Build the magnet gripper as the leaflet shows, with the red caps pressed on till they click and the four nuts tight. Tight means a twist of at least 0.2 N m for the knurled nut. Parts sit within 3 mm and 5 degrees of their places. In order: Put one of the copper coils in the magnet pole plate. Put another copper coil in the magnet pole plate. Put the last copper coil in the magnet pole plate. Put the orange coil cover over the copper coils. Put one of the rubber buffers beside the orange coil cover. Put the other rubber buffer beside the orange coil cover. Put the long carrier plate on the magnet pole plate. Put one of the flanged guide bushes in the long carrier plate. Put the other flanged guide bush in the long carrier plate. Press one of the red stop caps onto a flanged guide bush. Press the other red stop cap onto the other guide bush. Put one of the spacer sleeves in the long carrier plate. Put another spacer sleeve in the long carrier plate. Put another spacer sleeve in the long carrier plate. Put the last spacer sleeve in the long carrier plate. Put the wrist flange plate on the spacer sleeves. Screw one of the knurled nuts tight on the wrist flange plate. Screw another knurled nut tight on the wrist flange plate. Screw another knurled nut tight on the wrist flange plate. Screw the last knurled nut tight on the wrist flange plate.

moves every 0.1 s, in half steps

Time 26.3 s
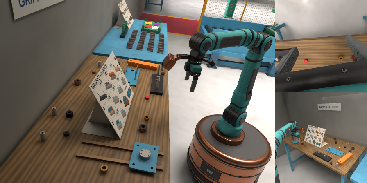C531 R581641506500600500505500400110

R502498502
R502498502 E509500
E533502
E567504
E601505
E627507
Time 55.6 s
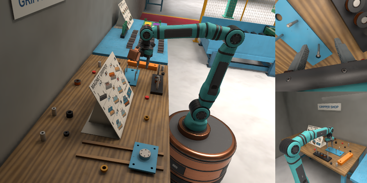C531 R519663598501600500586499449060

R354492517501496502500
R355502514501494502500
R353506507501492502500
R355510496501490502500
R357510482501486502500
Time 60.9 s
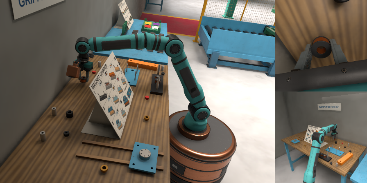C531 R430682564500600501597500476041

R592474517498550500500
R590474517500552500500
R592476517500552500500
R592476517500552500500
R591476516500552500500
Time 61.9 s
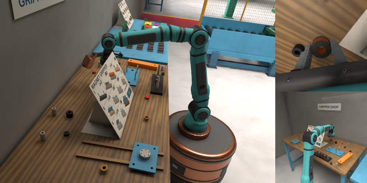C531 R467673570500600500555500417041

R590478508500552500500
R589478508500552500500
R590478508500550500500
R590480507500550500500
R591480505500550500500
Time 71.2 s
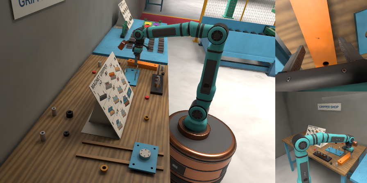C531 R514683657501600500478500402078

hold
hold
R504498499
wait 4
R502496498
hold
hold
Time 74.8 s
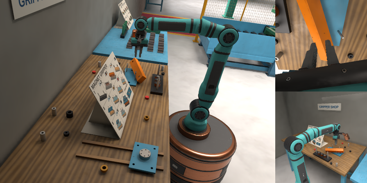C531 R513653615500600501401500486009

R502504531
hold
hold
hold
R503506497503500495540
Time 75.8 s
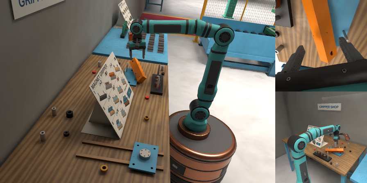C531 R513659617514598510404516476082

R498546483524498463500
R497544481524500463500
R496542483520500470500
R498536483514500477500
R499524487
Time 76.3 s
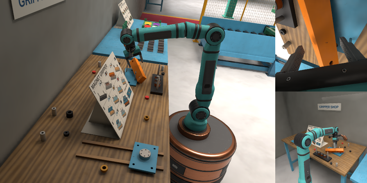C531 R512668613536590525411541480082

hold
hold
hold
hold
R509516504502500498500
R518534510503500497500
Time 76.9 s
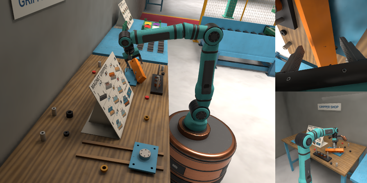C531 R512670613539588526413544480082

R526548514503500495500
R524546514501502494500
R516532510
hold
hold
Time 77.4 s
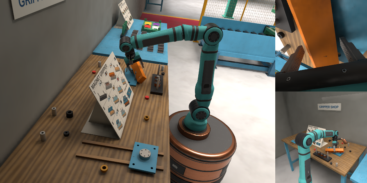C531 R515678615542587527414547481082

hold
hold
R502498500500500500460
R502498500500500500460
R502498500500500500460
R502498498500500500490
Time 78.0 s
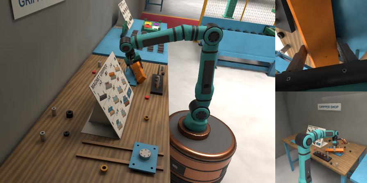C531 R515678615542587527414547481065

R502490498500496500490
R500474500500494500490
R496456499500490500500
R494444499500488500500
R494438499500488500500
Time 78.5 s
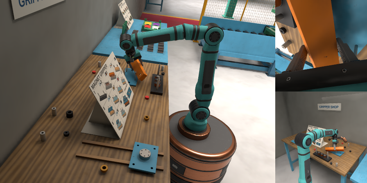C531 R514672615540587529415547477065

R498436499
R500436500
R501436498
R502442507499496502500
R504452520499490504500
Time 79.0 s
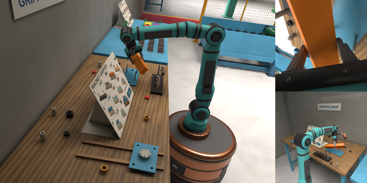C531 R514660615539587530416547474065

R511462539496482507500
R514466559492474512500
R519470572488468515500
R518474578487464516500
R518484579486464516500
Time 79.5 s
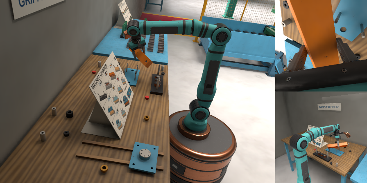C531 R517655628526592530420538454065

R516494576487464516500
R517508571485464517500
R515520566482464516500
R514532558479466517500
R511540552474470518500
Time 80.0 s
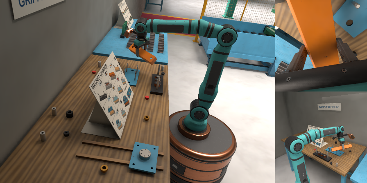C531 R519658642509597523431522431065

R508540538472476518500
R505532526469482519500
R504522513466486519500
R502518509464488520500
R503524513465486518500
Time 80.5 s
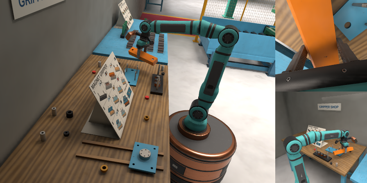C531 R520665647494600500439496421065

R506536523467480516500
R509550536470474513500
R513558542473472510500
R513558542478474507500
R511552531486480504500
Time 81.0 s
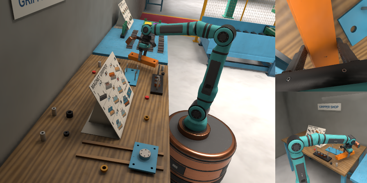C531 R522676654488597479455476414065

R508536519492488502500
R506518508
hold
hold
hold
R501508497
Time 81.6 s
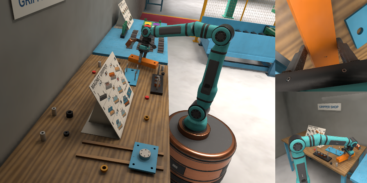C531 R522680656489596476458473413065

R501520497
R501530497501500502500
R502528499
R502518499
hold
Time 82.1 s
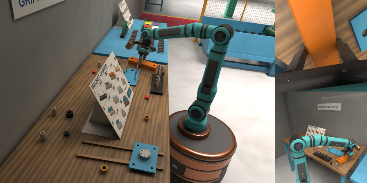C531 R522686656488596476458473413065

hold
hold
hold
R504498498500500500514
hold
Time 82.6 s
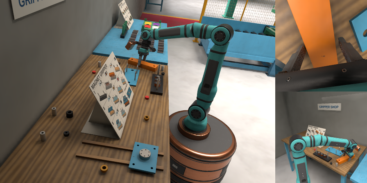C531 R522686656488596476458473413079

hold
hold
R498496501504500498500
R492488506509500496500
R486484511514500493500
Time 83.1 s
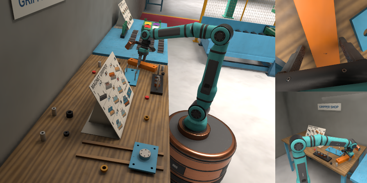C531 R521685656489597479458476412079

R480484514520500490500
R477488516523500489500
R476490518525500488500
R477496518523500489500
R479502517522500491500
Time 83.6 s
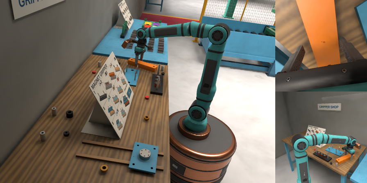C531 R517684660497600494457493410079

R485504510517500494500
R491504504
R498500501
R502498499502500499500
hold
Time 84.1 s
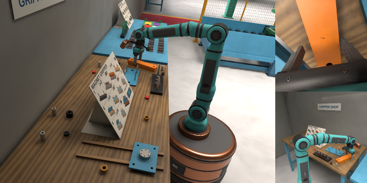C531 R515685661500600500457500410079

hold
R499498489500502500500
R498498481
hold
hold
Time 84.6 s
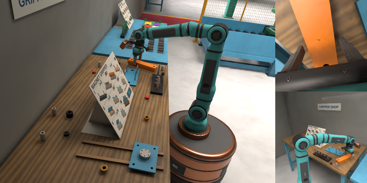C531 R514685659500600500456500410079

hold
hold
R501498497500502500460
R501498497500502500460
R501498497500500500460
R504498498500500500460
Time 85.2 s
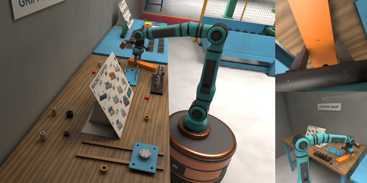C531 R514685659500600500455500411056

R504494498500500500490
R503482496500502500490
R503468492500504500490
R504454480500514500500
R504446469500524500500
R505436454500536500500
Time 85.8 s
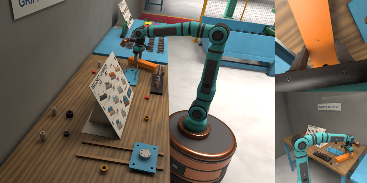C531 R515679657500600500450500414056

R506432443499544498500
R507430438499548498500
R508430434499550498500
R506434431500550500500
R506438428500550500500
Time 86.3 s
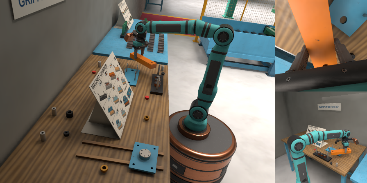C531 R515666645500600500424500435056

R505446423500550500500
R501452417498550499500
R497460414498550499500
R495464410498550499500
R494468408498550499500
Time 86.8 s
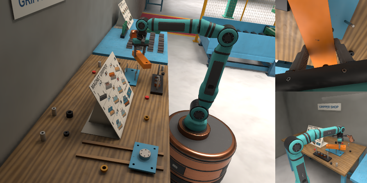C531 R515657628500600501406500467056

R492470408498548499500
R490472414498548499500
R491474421498546500500
R494478435498540500500
R495484450498530500500
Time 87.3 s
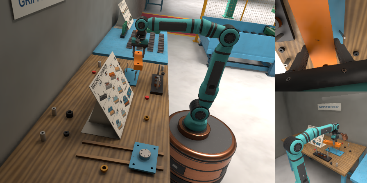C531 R513652611500600501400500501056

R498488470498518500500
hold
hold
R502496500
hold
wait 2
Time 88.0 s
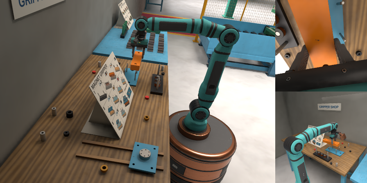C531 R513651607500600501400500509056

hold
hold
R502496502
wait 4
R524486496
R545476492498498500500
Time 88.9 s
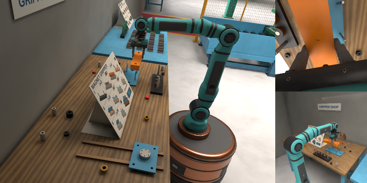C531 R513651608500600500400500509056

R579462487498496502500
R601456483498492502500
R616464477
R622478471498494500500
R622504465498500498500
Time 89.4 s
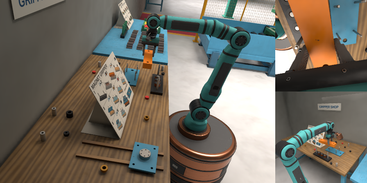C531 R532645604499600500400499505056

R614524462498504498500
R596536463500508498500
R574540470
R547540479498504500500
R525544490498502500500
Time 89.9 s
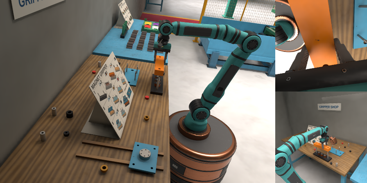C531 R551652597500600501400500508056

R512548495
R504550500
R502550500
R502544500
R502530500
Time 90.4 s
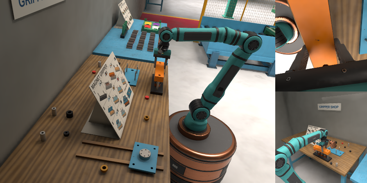C531 R552663597500600500400500509056

hold
hold
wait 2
R502498500
R502500500
R502502502
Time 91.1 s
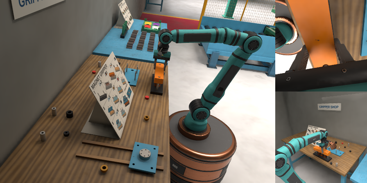C531 R552665597500600500400500509056

R502502502
R502502502
R502500502
R502500502
R502502502
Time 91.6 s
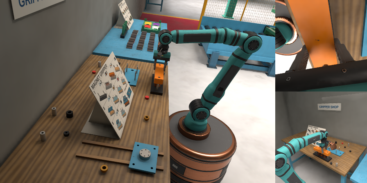C531 R552666597500600500400500509056

R502518502
R502534500
R502550500
R502558500
R502554500
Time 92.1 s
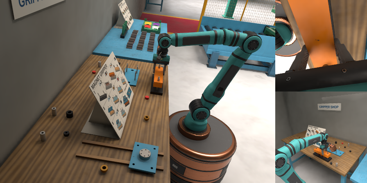C531 R552673597500600500400500509056

R502546500
R502528500
hold
hold
hold
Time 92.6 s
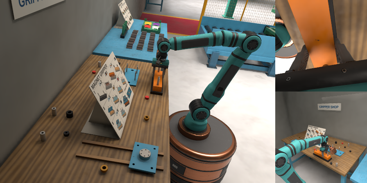C531 R552680597500600500400500509056

R502500502500500500514
R502500502500500500511
hold
hold
R502488500
R502468500
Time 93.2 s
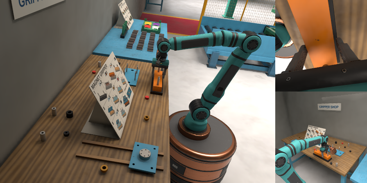C531 R552680597500600500400500509067

R494452499
R480450496
R451452490
R421452487
R394448481
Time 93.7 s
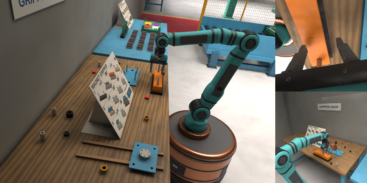C531 R545670596500600500400500509067

R378450481
R367456478
R363466478
R361482476
R359496476
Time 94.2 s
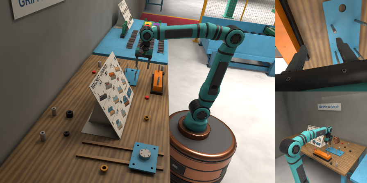C531 R519662592501600500400501509067

R359506476
R359512476
R359512476
R359514476
R359514476500498502500
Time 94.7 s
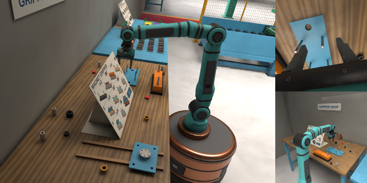C531 R489664587501600500400501509067

R359518476
R362520478
R362524477
R370524480
R382524481
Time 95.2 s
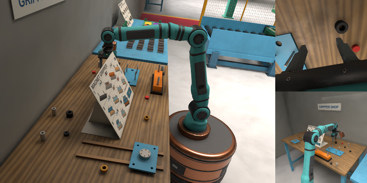C531 R461669582501600501400501508067

R411526487
R443530492
R474526496
R492518499
hold
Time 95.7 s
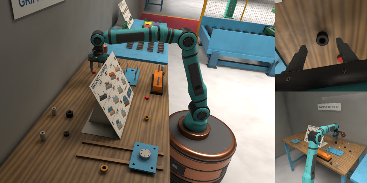C531 R448675580500600500400500508067

hold
hold
hold
R500516506500500500485
R499534510
R499550510
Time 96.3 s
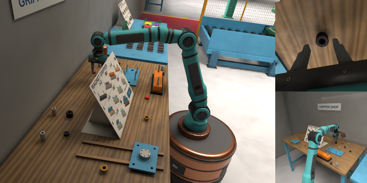C531 R448677581500600500400500508052

R498554506
R502548502
R502540500
R502524500
hold
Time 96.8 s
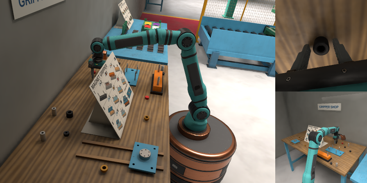C531 R448687582500600500400500508052

hold
hold
hold
R502498500500500500460
R502498500500500500460
R502496500500500500460
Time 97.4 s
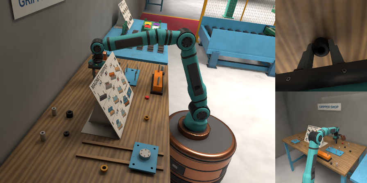C531 R448688582500600500400500508032

R502496500500500500467
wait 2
R504490500
R506478502
R524464502
R550458504
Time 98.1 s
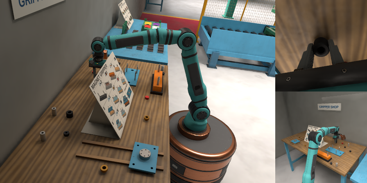C531 R449684582500600500400500508032

R583454503
R609448505
R625446504
R633444501
R634444497
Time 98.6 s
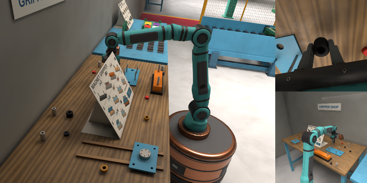C531 R472674582500600500400500508032

R634444493
R633444487
R633444479
R632444473
R632444467
